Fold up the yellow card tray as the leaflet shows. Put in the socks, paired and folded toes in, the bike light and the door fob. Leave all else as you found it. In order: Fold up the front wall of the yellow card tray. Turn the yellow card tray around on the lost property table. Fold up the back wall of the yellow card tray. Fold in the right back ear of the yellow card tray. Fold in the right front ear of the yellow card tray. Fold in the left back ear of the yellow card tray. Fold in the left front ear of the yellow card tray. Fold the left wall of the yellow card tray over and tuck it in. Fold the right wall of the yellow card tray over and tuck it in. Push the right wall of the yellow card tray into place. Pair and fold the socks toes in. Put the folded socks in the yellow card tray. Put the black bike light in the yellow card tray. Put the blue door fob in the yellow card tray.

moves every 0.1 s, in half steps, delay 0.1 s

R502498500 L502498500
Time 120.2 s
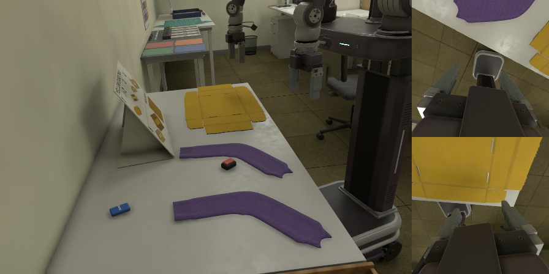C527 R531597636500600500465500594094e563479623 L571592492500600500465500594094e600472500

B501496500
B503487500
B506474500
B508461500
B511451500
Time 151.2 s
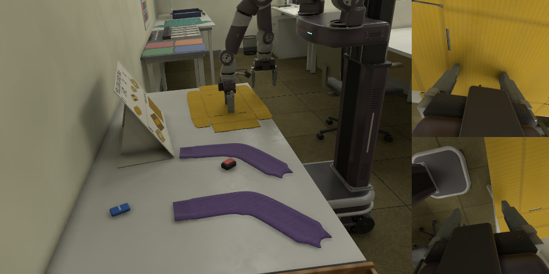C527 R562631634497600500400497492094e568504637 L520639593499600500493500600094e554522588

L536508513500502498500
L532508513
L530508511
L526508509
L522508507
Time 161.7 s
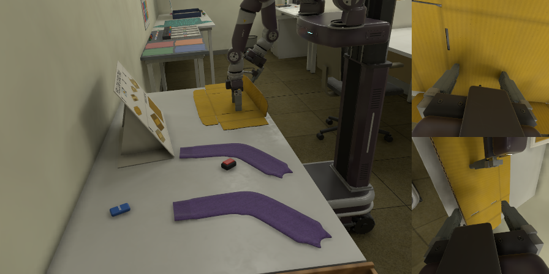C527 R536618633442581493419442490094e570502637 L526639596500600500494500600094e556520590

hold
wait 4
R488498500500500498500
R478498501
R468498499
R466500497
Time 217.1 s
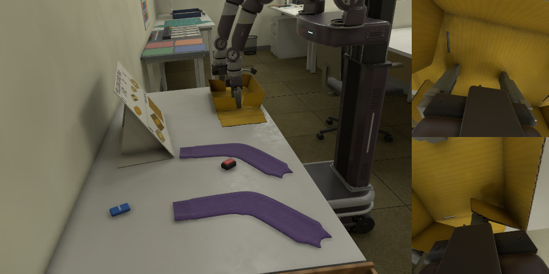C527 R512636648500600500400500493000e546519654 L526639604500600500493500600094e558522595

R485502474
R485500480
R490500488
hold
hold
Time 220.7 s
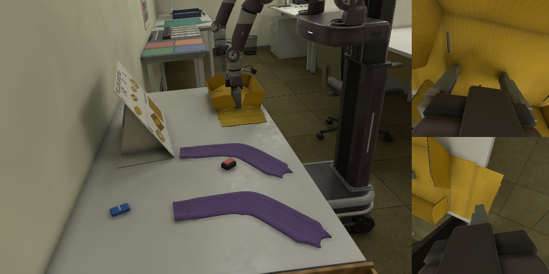C527 R516625692505593465457534584000e550513697 L526639604500600500493500600094e558522595

R505524534490526488500
R505528530490526490500
R503530522492524490500
R504530516492524490500
R502530510492522492500
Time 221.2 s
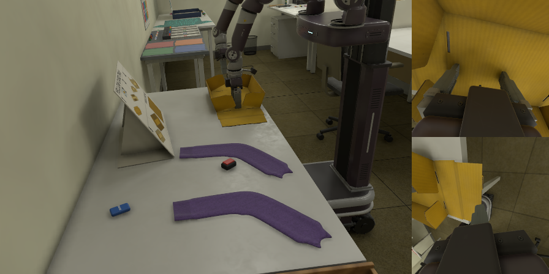C527 R518632699505589456480544587000e552524705 L526639604500600500493500600094e558522595

R500532504492520492500
R500536500494516494500
R500540496496510496500
R500544492496506496500
R500542492496506496500
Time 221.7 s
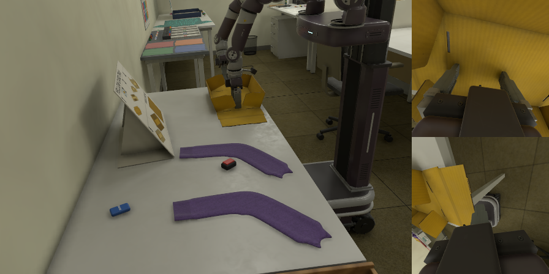C527 R518641699504587451491550586000e553537707 L526639604500600500493500600094e558522595

R498526494
R498510496
hold
hold
R500498488
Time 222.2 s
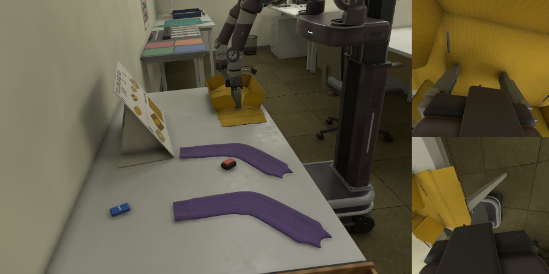C527 R518645698504586450493550586000e553541707 L526639604500600500493500600094e558522595

R503496480502500500500
R503490480504500500500
R500482488506500500500
R498476494510500500500
R496474496514500500500
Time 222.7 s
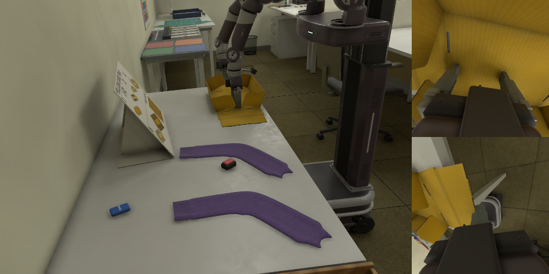C527 R519642695504589454493546588000e552533705 L526639604500600500493500600094e558522595

R498472496514500502500
R498474494516500502500
R500476494516500500500
R500478492518500500500
R500480490518500500500
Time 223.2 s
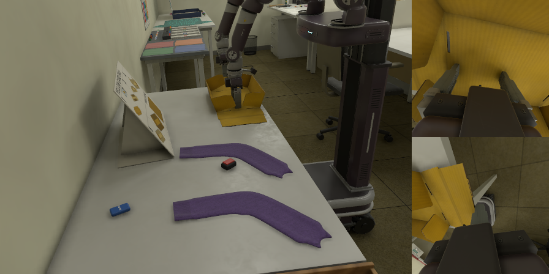C527 R519635694502595468493532594000e550521700 L526639604500600500493500600094e558522595

R500482490516500500500
R500480486516500500500
R500478484516500500500
R501478480516500500500
R499478478514500500500
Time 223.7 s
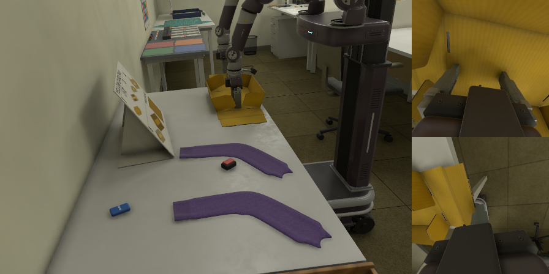C527 R519629692501599483492517598000e549511692 L526639604500600500493500600094e558522595

R499480476512500500500
R499482476510500500500
R499484476510500500500
R499486478508500500500
R496492484
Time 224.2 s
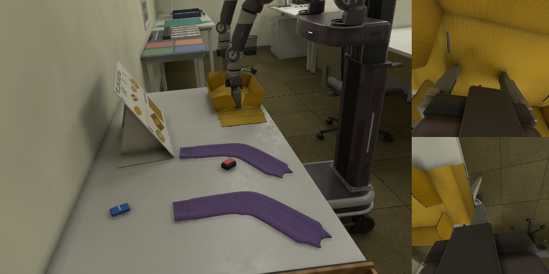C527 R519624687500600493492507599000e549505685 L526639604500600500492500600094e558522595

hold
hold
hold
hold
R498498492502500500500
R500494484504500500500
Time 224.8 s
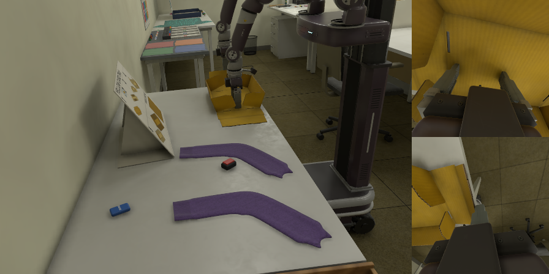C527 R519623686500600494492506599000e549504684 L526639604500600500492500600094e558522595

R501492478504500500500
R501490474504500500500
R503490472506500498500
R503488470506500498500
R503488466504500500500
